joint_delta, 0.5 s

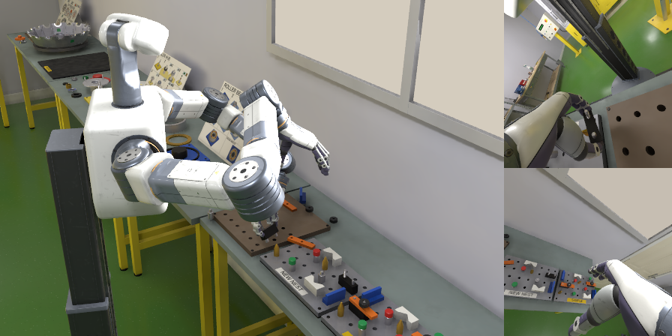R joints 108 50 -81 128 -103 93 -103, 460 -150 454, 0 0 -100, 100 0 0, 96, tips 15 -12 123, 21 106 124, 4 106 125, -13 107 122, -28 104 102. L joints 67 47 -98 87 117 -66 -116, 443 184 77, 10 -14 -99, 76 65 -1, 61, tips 15 -9 124, 24 -84 125, 7 -85 125, -10 -43 56, -22 -42 51. Torso joints 888. Base. Camera 133 -1459 1126, 14 88 -44, 99 -16 -1

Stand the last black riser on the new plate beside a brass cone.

R502500501500502501500500 L554445480441544558872485t501478498i499511499m500510498r500500500l500500500 T499 B500500500
